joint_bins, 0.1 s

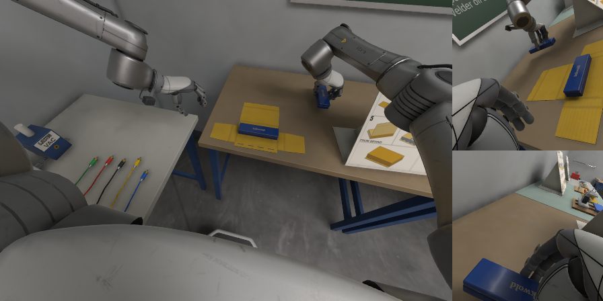R joints 81 33 -70 46 -138 92 -57, 836 -263 59, 33 -5 -94, 4 -100 7, 40, tips 14 22 134, 24 78 135, 6 78 135, -11 78 132. L joints 128 75 -145 120 -147 0 -102, 545 241 112, 15 -15 -98, -70 68 -21, 54, tips 13 -15 134, 25 -86 135, 6 -86 136, -11 -86 131. Torso joints 673. Base. Camera 126 18 510, 55 13 -83, 23 -97 0

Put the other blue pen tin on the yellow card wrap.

129 132 127 139 130 135 133 62 128 128 128 128 128 128 128 128 128 128 128 128 128 128 128 128 128 128 128 133 128 128 128 128 128 128 128 128 128 128 128 128 128 128 128 128
